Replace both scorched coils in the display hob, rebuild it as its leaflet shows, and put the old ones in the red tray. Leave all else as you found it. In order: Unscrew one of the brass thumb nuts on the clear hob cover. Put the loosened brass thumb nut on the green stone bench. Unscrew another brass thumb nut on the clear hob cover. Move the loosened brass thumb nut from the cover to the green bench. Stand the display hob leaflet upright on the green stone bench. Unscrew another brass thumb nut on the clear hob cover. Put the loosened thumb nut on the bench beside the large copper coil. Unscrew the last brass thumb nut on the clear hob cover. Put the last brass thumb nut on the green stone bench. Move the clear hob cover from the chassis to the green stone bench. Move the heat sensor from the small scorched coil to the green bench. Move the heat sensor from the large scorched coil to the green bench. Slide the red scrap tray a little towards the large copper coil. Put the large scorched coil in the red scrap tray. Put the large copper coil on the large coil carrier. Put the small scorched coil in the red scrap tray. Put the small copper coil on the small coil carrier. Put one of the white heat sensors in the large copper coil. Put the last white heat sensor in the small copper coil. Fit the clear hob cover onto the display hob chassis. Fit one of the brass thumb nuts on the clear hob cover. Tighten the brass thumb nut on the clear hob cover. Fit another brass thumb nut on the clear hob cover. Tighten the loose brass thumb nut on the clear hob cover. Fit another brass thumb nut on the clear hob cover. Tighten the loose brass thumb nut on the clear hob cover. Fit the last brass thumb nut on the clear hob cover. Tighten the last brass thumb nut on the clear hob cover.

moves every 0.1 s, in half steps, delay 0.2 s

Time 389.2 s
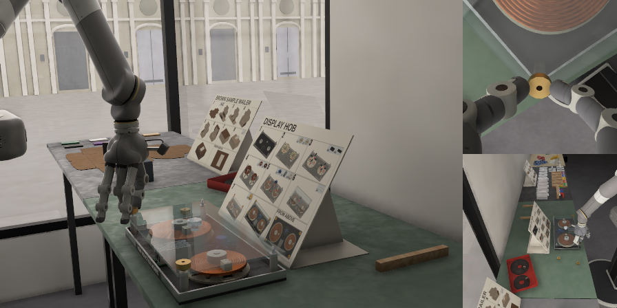C510 R436582563499600501453500412020t500477675i530597676m500521677r470599675e386433588

R500502500498604499500
R500500500500604500500
R501502498499602502500
R502502501497600501500
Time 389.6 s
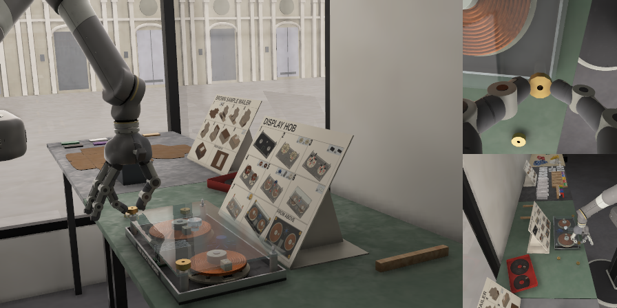C510 R436582563500600501404500473020t500478674i530597676m500521678r470599675e379439595

R502500501498582499500
R500500500500544500500
hold
R503502499
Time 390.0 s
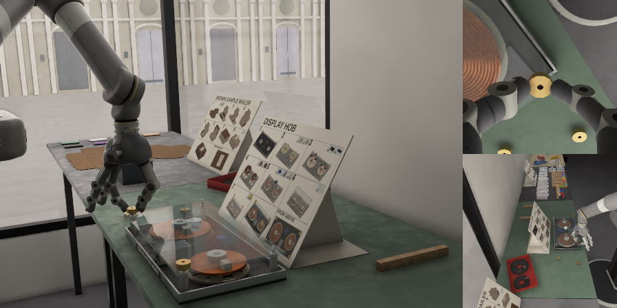C510 R436582563500600500405500531020t500478674i530597676m500521677r470599675e375445600

hold
R500500500500500500500
hold
R500500500
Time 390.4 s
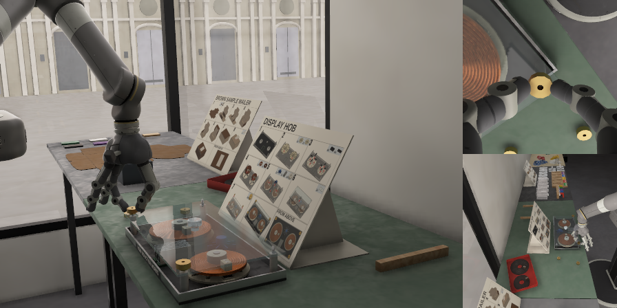C510 R436582563500600500405500532020t500478674i530597676m500521678r470599675e375445600

hold
Rt500505499m500489497
R500500500500494500500t500502500m500497499
R503500499500490500500t500499500m500501500
R501500498499480502500t500498500m500502500
R500502500499464502500t500497500m500502500
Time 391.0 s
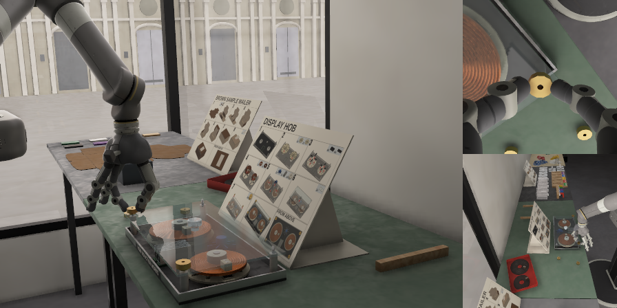C510 R436582563500600500405500531022t500477675i530597676m500522678r470599675e375445600

R500502500500440500500
R499500497500418500500m500500499
R499498497500404500500
R498500499502398501500
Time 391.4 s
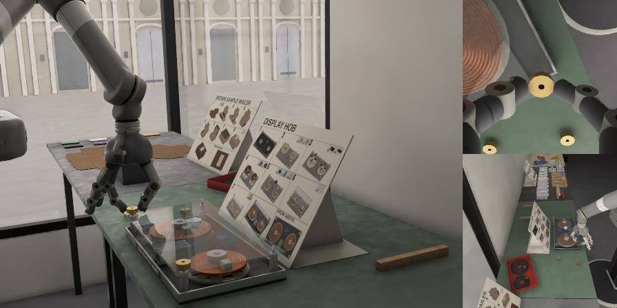C510 R436582563499600500400499495027t500475675i530597676m500525678r470599675e378441596

R500500500502396501500t500499500i500512493m500501500r500511493
R500500500500396500500t500498501i500520488m500502501r500514491
R500500500501396498500i500516490r500514491e524474469
R500498500503394499500i500511491r500512491
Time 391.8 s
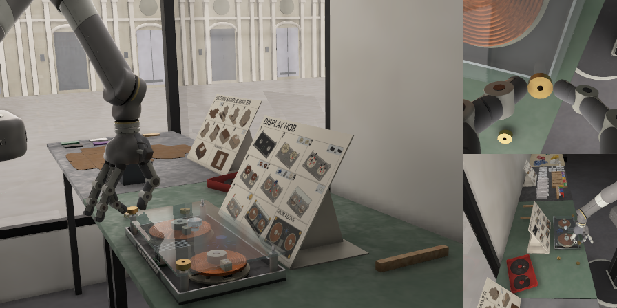C510 R436582563499600500433500426028t500474675i530604672m500525677r470605672e385433589

R498498499500392500500t500498500i500508493r500510492
R499500497500392500500i500508494r500508493
R500500500500392500500i500506495
R500500500502392501500r500503497
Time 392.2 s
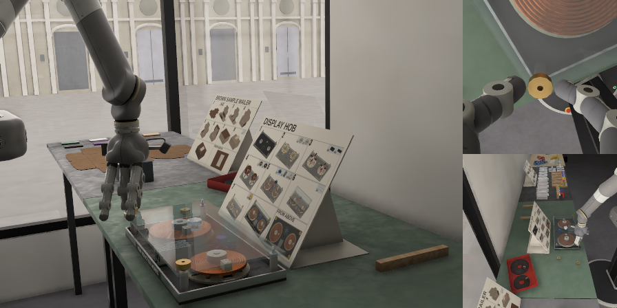C510 R436582563500600500510500401031t500472676i530620661m500526678r470620661e391427581

R500500500502392501500
R500500500500394500500i500501499
R500498500500394500500
R498498499500392500500r500501500
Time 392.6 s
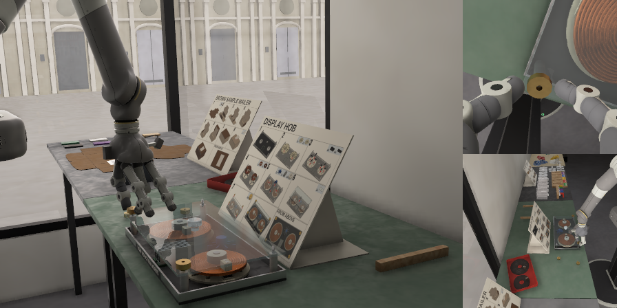C510 R436582563500600500581500441032t500471676i530624657m500526678r470624657e398422572

R499500497502392501500
R500500500502394501500
R500500500500394500500e520494472
R500500500500394500500
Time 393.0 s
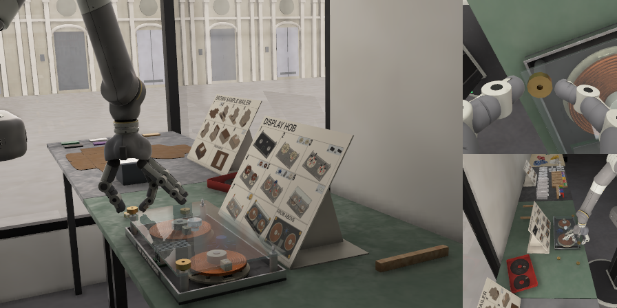C510 R436582563500600500598500522032t500471676i530624657m500526678r470626656e405419562

R500500500500392500500
R501500498500392500500
R500500500502394501500
R500500500502394501500
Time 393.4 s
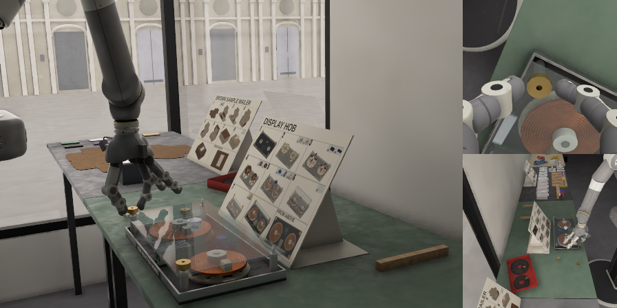C510 R436582563500600500549500587032t500471676i530624657m500526678r470625657e409418556

R501500498500394500500
R500500500500394500500
R500500500500394500500
R500500500500394500500e509500482
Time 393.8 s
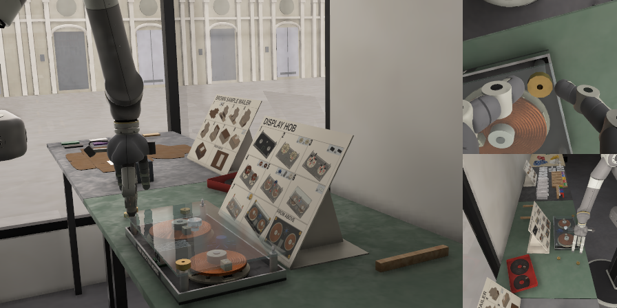C510 R436582563500600500468500595032t500471676i530624657m500526678r470625657e413418550

R500500500500392500500
R500500500500392500500
R500500500502394501500
R501502498502400501500
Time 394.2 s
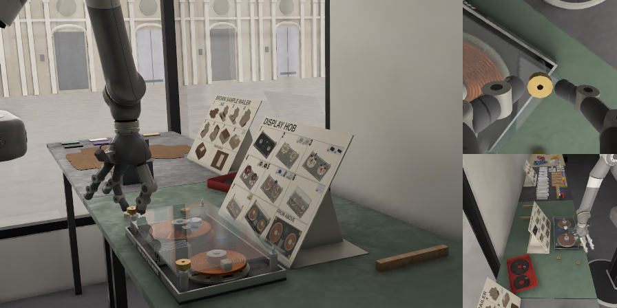C510 R436582563500600500408500539032t500471676i530624657m500526678r470625657e415418545

R501500498500436500500
R499500502500478500500
hold
hold
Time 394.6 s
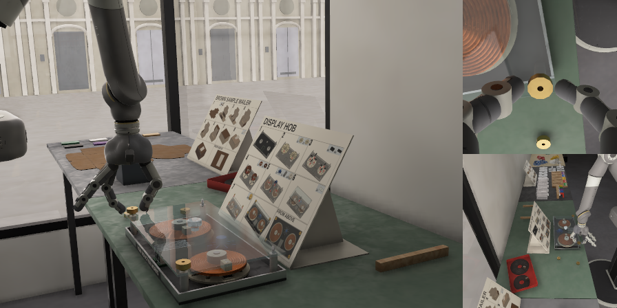C510 R436582563499600500402499479032t500471676i530624657m500526678r470625657e418419541

Rt500503500m500496500
Rt500505500m500495500
Rm500495500
Rt500504500m500496500
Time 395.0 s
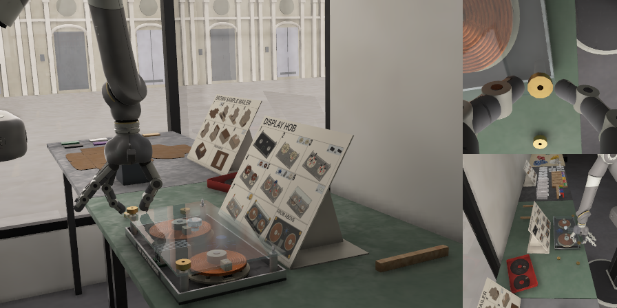C510 R436583563499600500402499479027t500473676i530624657m500524678r470625657e418419541

Rt500501499m500496498
Rt500505498i500496504m500490496r500497503
Rt500508497i500493506m500484494r500492507
Rt500509497i500493506r500491508
R500498500500504500500t500509497i500492506m500484494r500491507
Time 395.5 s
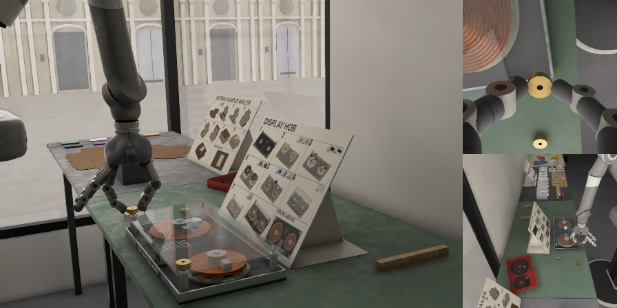C510 R436583563499600500402499480022t500476675i530623659m500521678r470623658e418419541

R500498500500542500500i500492506r500491506e489496517
R500500500500586500500i500492506r500493505
R500500500498606499500i500492505m500485495r500492505
R501498498498610499500i500492505r500492505
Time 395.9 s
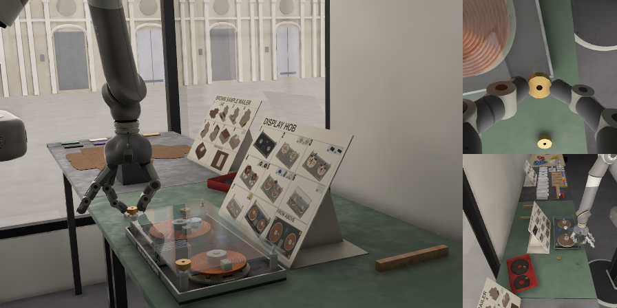C510 R436583563499600500401499513021t500476675i530611667m500521677r470610668e416418544

R501498498500610500500i500492504
R501500498500610500500i500492504r500495503
R501500498499608502500
R500500500499608502500i500494503
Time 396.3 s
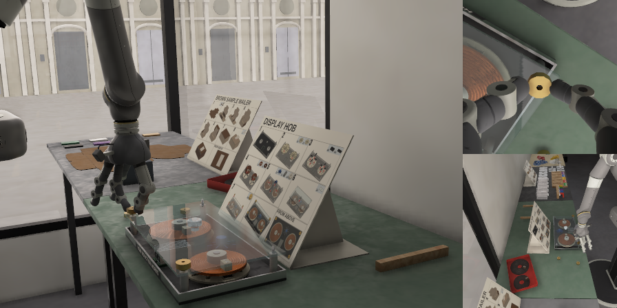C510 R436583563500600500445500584021t500477675i530601673m500521678r470603673e413418549

R500500500500608500500
R498500499498608499500
R498500499498608499500e477504533
R500500500500608500500
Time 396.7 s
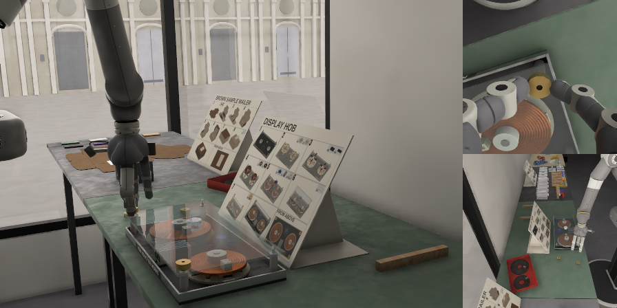C510 R436583563500600500516500599021t500477675i530596676m500521678r470601674e410419554

R500500500500608500500
R500500500500608500500e475506537
R498500499500608500500
R498500499500608500500
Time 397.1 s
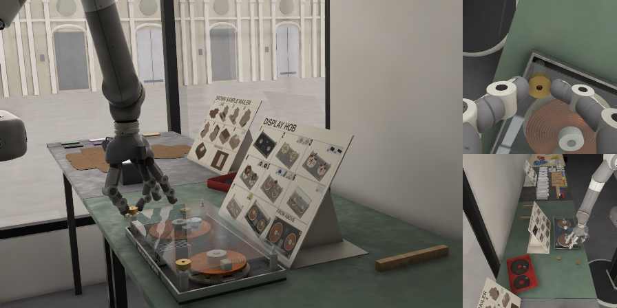C510 R436583563500600500585500553021t500477675i530596676m500521678r470601674e405420562

R500500500499608502500
R499500502499608502500
R499500502498608499500
R500500500498608499500e464520547
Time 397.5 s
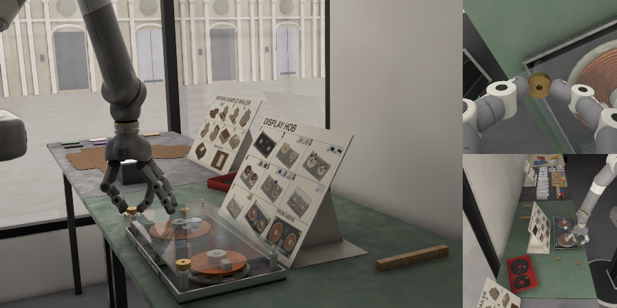C510 R436583563499600500592501461021t500477675i530596676m500521678r470601674e399422570

R500500500500608500500
R499500502500608500500
R500500500498610499500
R500500500498610499500
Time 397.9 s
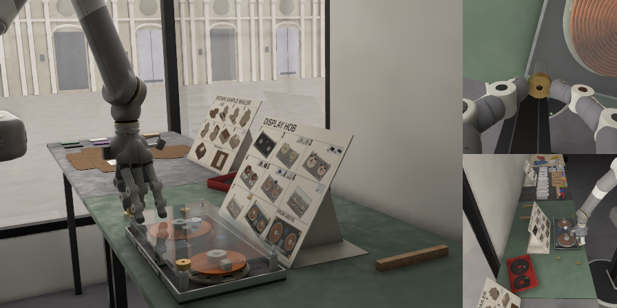C510 R436583563499600500542501409021t500477675i530596676m500521678r470601674e392427580

R499500502498606499500
R500500500500604500500
R502500501500604500500e470532539
R502500501500604500500
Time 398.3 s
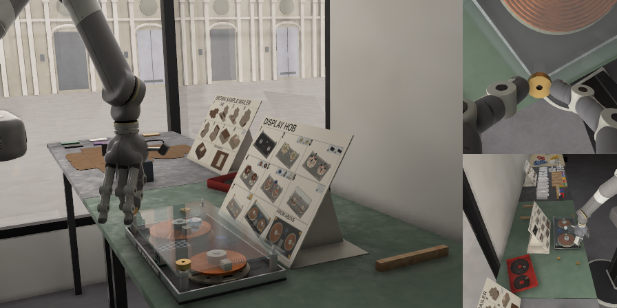C510 R436583563500600500460500408021t500477675i530596676m500521678r470601674e386433588

R500500500498604499500
R500500500497604501500
R500500500499602502500
R501500498500600500500
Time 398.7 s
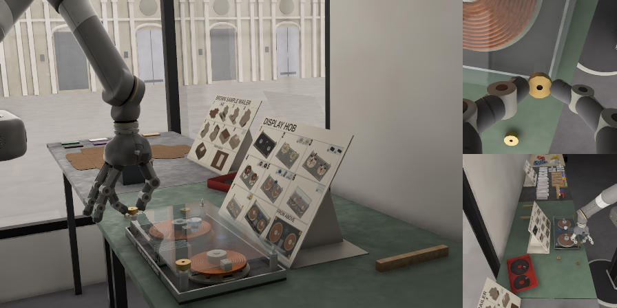C510 R436583563500600500406500465021t500477675i530596676m500521678r470601674e379440596

R501500498500582500500
R500500500500540500500
hold
hold
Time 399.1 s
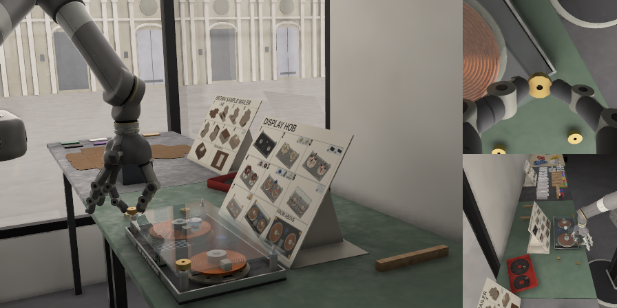C510 R436583563499600500405499530021t500476675i530596676m500521678r470601674e376445600

Rt500507498i500499500m500487496
Rt500503499m500495498
Rt500499500i500501500m500501500
Rt500498500i500501500m500502500
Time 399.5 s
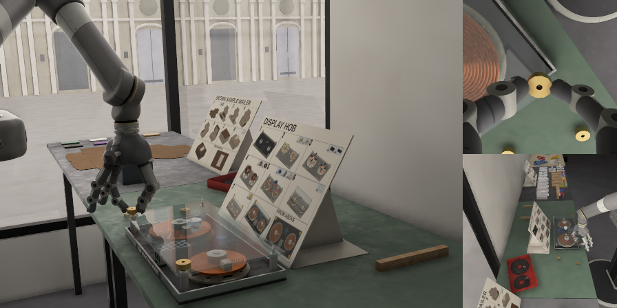C510 R436583563499600500405499530022t500476675i530595676m500521678r470601674e376445600

Rt500497500m500503500
Rt500496500m500503500
Rt500494500i500513493m500505500r500511493
Rt500497500i500517490r500517489
Ri500522486r500518487
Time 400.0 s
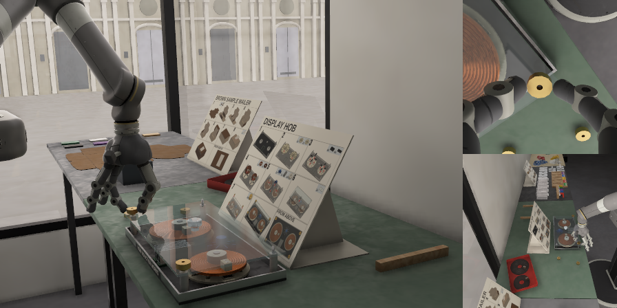C510 R436583563499600500405499531030t500472675i530596676m500525678r470601674e376445600

Ri500516489
R500498500i500510492r500505496
R500484500i500505495r500503497
R502468501500498500500i500504496r500505496
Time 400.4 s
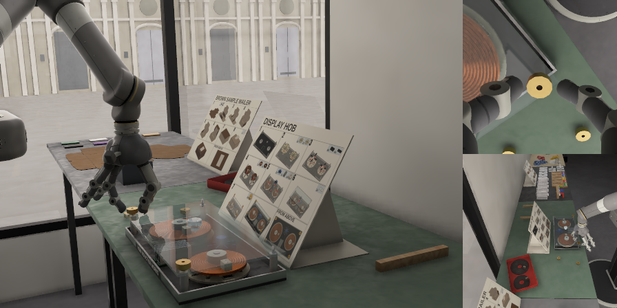C510 R436583563499600500405499531035t500470675i530621660m500529678r470617664e376445600

R509468513500474500500r500505496
R517474528500444500500r500505496
R527478540498420499500r500505496
R532480544500406500500
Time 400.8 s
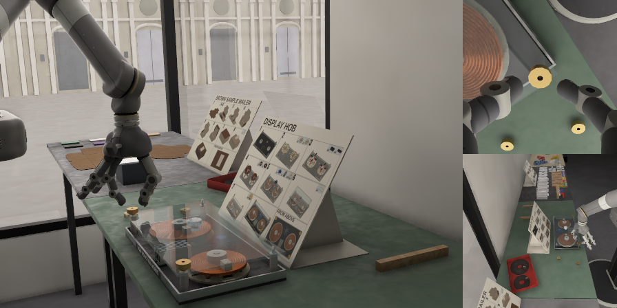C510 R437577565499600500401499517036t500470675i530621661m500529678r470621661e374438596

R528482543500412500500i500505496
R524486536500428500500r500502498
R517490528500446500500
R511492519500464500500i500501499r500503497
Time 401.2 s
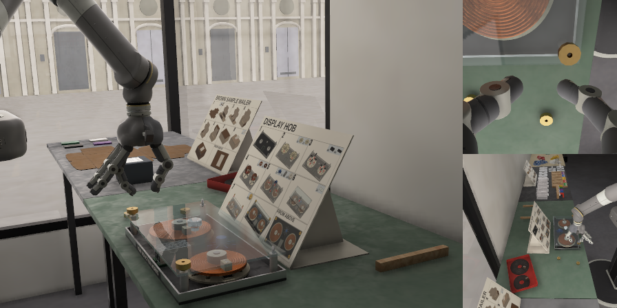C510 R443573574499600499412499452036t500470675i530623659m500529678r470623659e377433591

R505496509500482500500
hold
hold
hold
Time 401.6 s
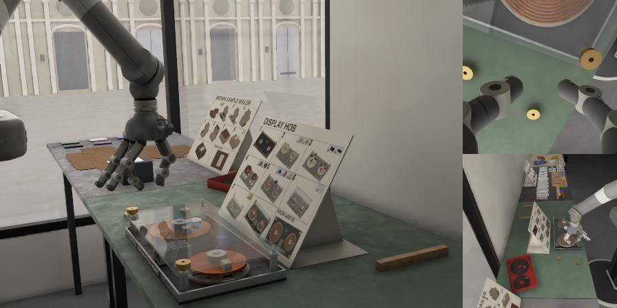C510 R445571578499600499426499433036t500470675i530625657m500529678r470622659e378431589

Rt500497501i500499501m500502500r500502498
Rt500483506i500491507m500516504r500495504
Rt500461507i500480515m500534505r500487510
Rt500448501i500472518m500551500r500480513
Rt500454495i500475514m500540497r500477512
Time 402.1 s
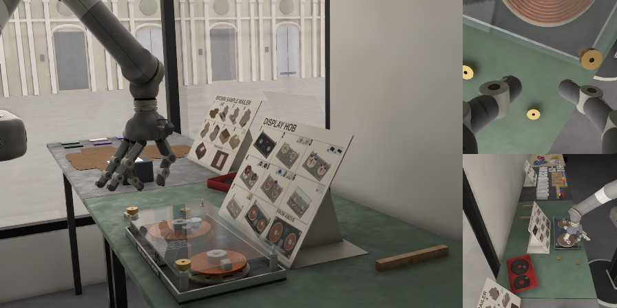C510 R445571578500600499426499433068t500454681i530616664m500546683r470614666e378431589

Rt500472494m500526495
Rt500486495m500513496
hold
Rm500503499
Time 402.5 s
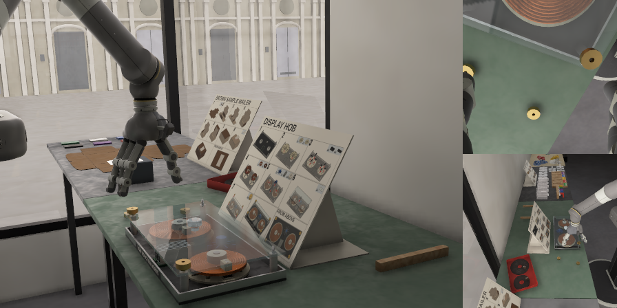C510 R445571578500600499426499433151t500412678i530592678m500586680r470591678e378431589

Rt500505499i500492500m500493500r500492500
Rt500511499i500487500m500488500r500488500
Rt500511500i500489500m500489500r500489500
Rt500509499i500490499m500490499r500489499
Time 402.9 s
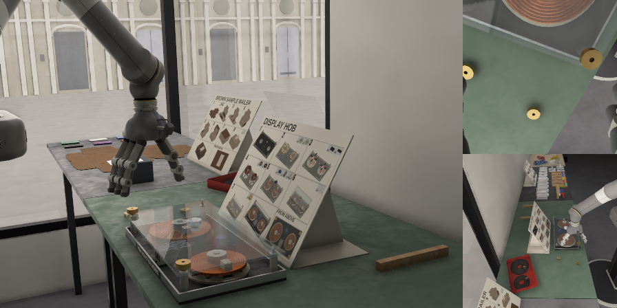C510 R445571578500600499426499433149t500412677i530585679m500585679r470585679e378431589

Rt500507500i500489500m500489500r500489500
Rt500506500i500489500m500489500r500489500
Rt500506500i500489500m500488500r500488500
Rt500507500i500489500m500489500r500488500
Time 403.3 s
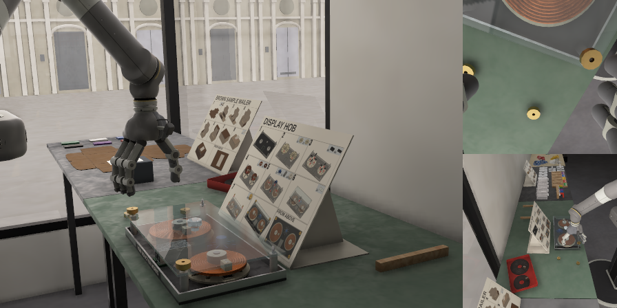C510 R445571578500600499426499433123t500424676i530570678m500570678r470570678e378431589

Rt500508500i500489500m500489500r500488500
Rt500509499i500488500m500488500r500488500
Rt500509499i500488500m500488500r500488500
Rt500510500i500488500m500488500r500488500
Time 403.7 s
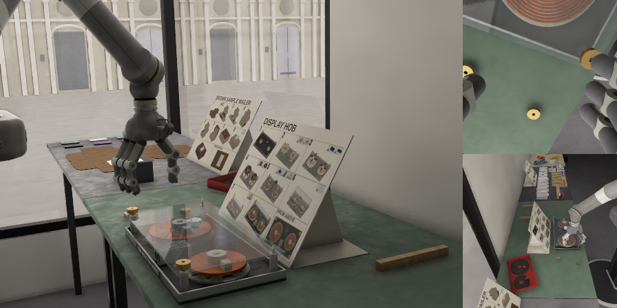C510 R445571578500600499426499433101t500432677i530557678m500556678r470556678e378431589

Rt500510500i500488500m500488500r500488500
Rt500511500i500488500m500488500r500488500
Rt500511500i500488500m500488500r500488500
Rt500511500i500488500m500489500r500489500
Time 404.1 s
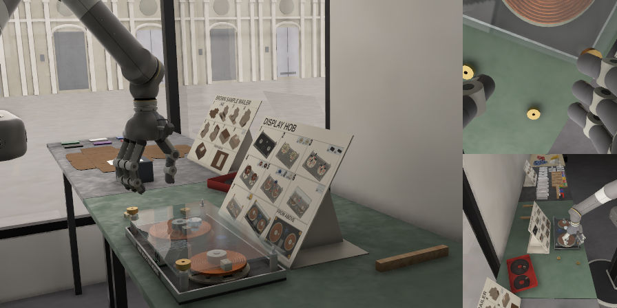C510 R445571578500600499426499433075t500443676i530542678m500542678r470541678e378431589

Rt500512500i500494500m500494500r500495500
Rt500512500i500496500m500496500r500497500
Rt500512500
Rm500499500
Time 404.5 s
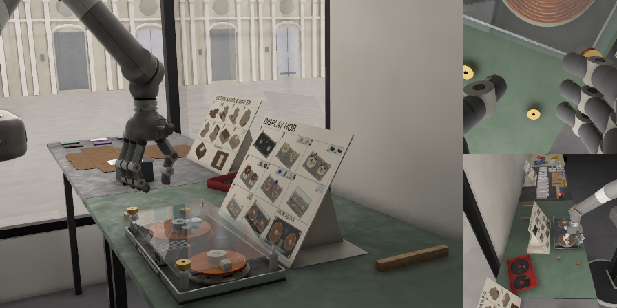C510 R445571578499600499426499433051t500456676i530530678m500530678r470530678e378431589

Rt500503499i500497499m500498499r500497499
Rt500503500i500499500m500499500r500499500
Rt500502500i500499500m500499500r500499500
Rt500506499i500498500m500497500r500498500
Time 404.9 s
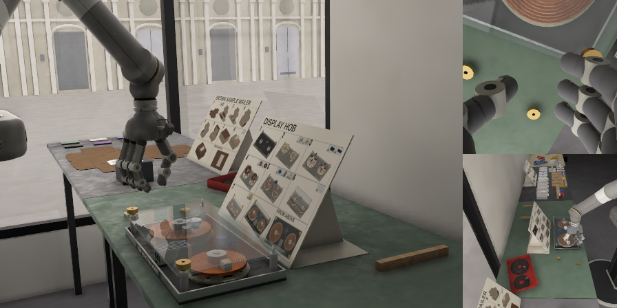C510 R445571578499600499426499433039t500465676i530528678m500528678r470528678e378431589

Rt500501500i500501500m500501500r500501500
Rt500504499i500499500m500499500r500499500
R502502501500494500500t500501500i500501500m500502500r500501500
R504504506500480500500i500501500r500501500
R507504512500462500500
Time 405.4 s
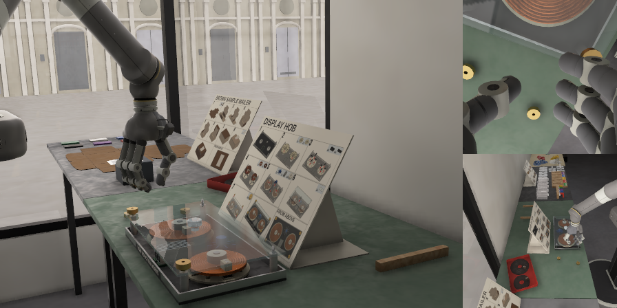C510 R445572578500600499426499433035t500469675i530527678m500527678r470527678e378431589

R512506517500444500500
R515510523500428500500
R520512528502412501500
R521512530502404501500
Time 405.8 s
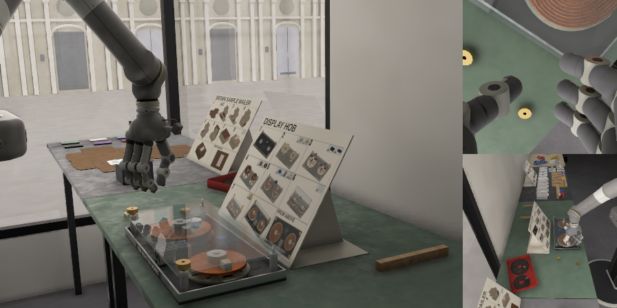C510 R448573582500600499461499408036t500469675i530528678m500529678r470528678e382430587

R521512530502402501500
R520512532501400498500
R520512532501398498500
R520512532502398501500
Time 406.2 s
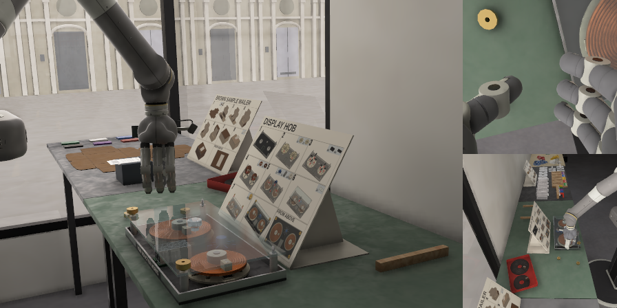C510 R452576588500600499526499403036t500469675i530528678m500529678r470529678e392429583

R522514533502400501500
R522514533502400501500
R520512532502400501500
R520512532500400500500
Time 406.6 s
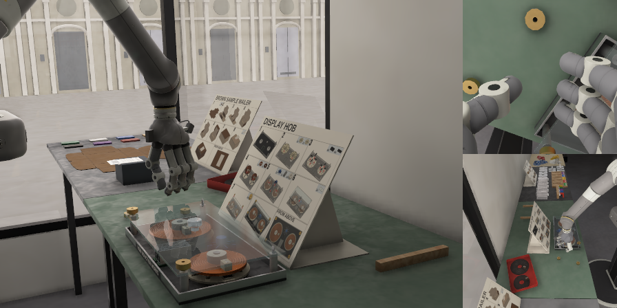C510 R457579595500600500587500450036t500469675i530528678m500529678r470529678e402430579

R521512530500402500500
R517514528502410501500
R515518523502424501500
R512520517502442501500
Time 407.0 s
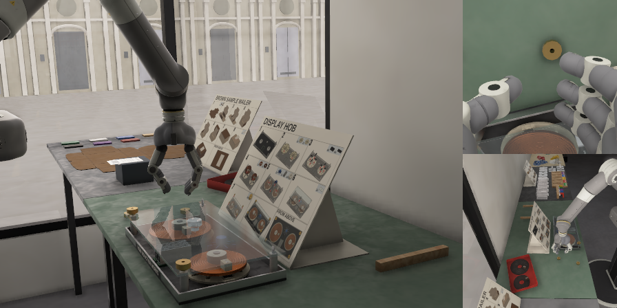C510 R461582602500600500597500525036t500469675i530528678m500529678r470529678e410433575

R507524512500464500500
R504522506501482498500
hold
hold
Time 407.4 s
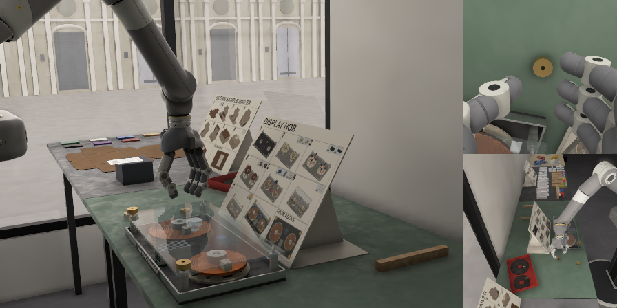C510 R463587606499600499580501560036t500469675i530528678m500529678r470529678e416437575

R501500498500500500500
hold
R500500500
R500504500500508500500
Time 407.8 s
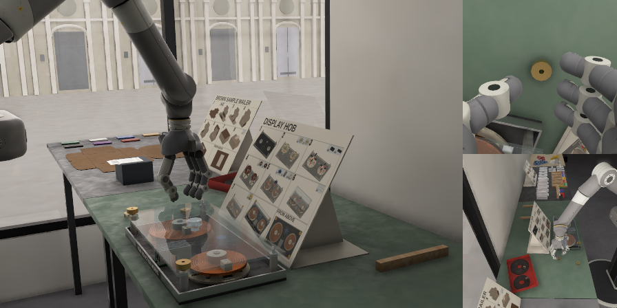C510 R463588606500600500579500561036t500469675i530528678m500529678r470529678e416437575

R501518503500522500500
R501530503500530500500e499524524
R501536503500528500500e501528525
R501534503500520500500
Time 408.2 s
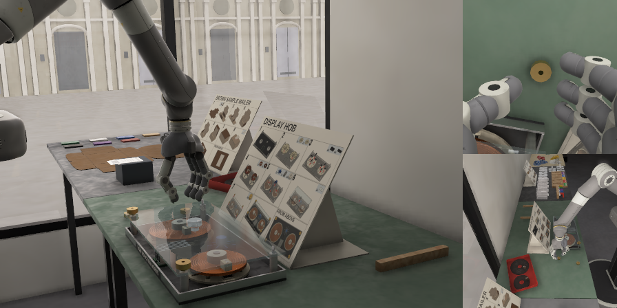C510 R464591606500600500587500549036t500469675i530528678m500529678r470529678e416440578

R502528501500510500500
R500520500
R500510500
hold
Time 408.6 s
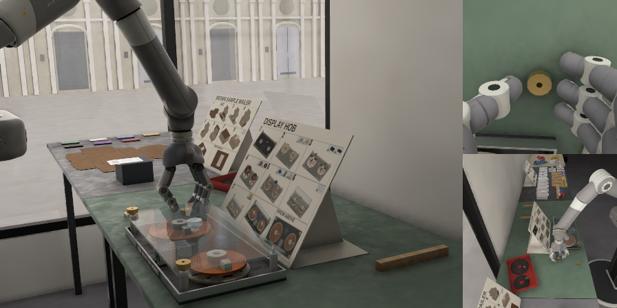C510 R464597606499600499591501541036t500469675i530528678m500529678r470529678e417445581

hold
Rt500507500i500493500m500493500r500493500
Rt500511500i500489500m500488500r500489500
Rt500508500i500494500m500494500r500494500
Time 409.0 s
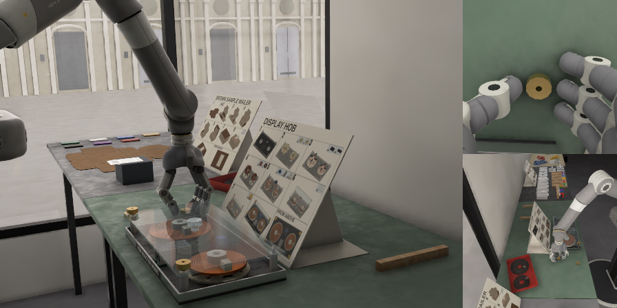C510 R464598606500600500591500541034t500470675i530527678m500527678r470527678e417445581

Rt500503499i500499499m500499499r500499499
Rt500507497i500499499m500497498r500499499
Rt500512495i500495498m500493497r500495498
R500494500
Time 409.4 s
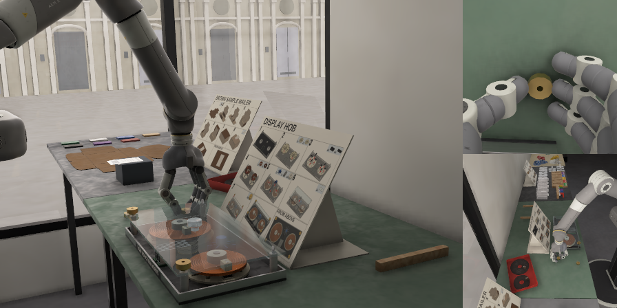C510 R464598606500600500591500541023t500477675i530521677m500523678r470521677e417445581

R500484500t500511496i500494498m500490497r500494498
R501474498500492500500i500496499m500487497
R504466493500474500500
R510462485500452500500m500485496r500499500
